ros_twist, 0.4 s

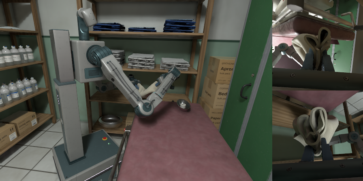R 528 -295 851, 7 78 -63, -100 8 -1, 14. L 600 27 718, -13 -94 -32, 99 -13 1, 15. Camera -334 -1102 1199, 58 74 -33, 79 -61 2

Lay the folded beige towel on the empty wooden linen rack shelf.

right_twist: {linear: {x: 0.164, y: 0.098, z: -0.037}, angular: {x: 0.28, y: -0.01, z: 0.23}}
right_gripper: {position: 0.008}
left_twist: {linear: {x: 0.004, y: 0.105, z: -0.002}, angular: {x: 0.07, y: 0.02, z: 0.43}}
left_gripper: {position: 0.009}
